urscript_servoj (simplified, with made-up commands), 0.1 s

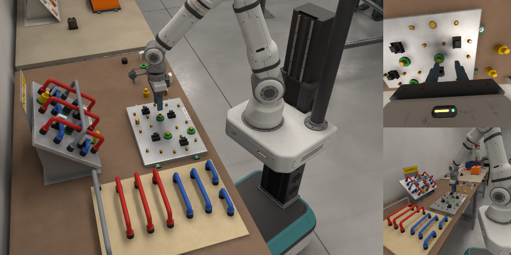R joints 41 14 125 0 40 -21, 369 -262 65, 0 0 -100, -34 -94 0, 38. Torso joints 453. Base. Camera 1025 784 978, -47 -60 -64, -79 62 0
servoj([0.7073, 0.2516, 2.1828, 0.0053, 0.7060, -0.3609])
rq_move(168)
set_torso([0.453])
set_base([0.000, 0.000, 0.0000])

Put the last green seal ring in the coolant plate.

servoj([0.8287, 0.2891, 2.1206, 0.0015, 0.7382, -0.4790])
rq_move(154)
set_base([0.000, 0.000, 0.0001])
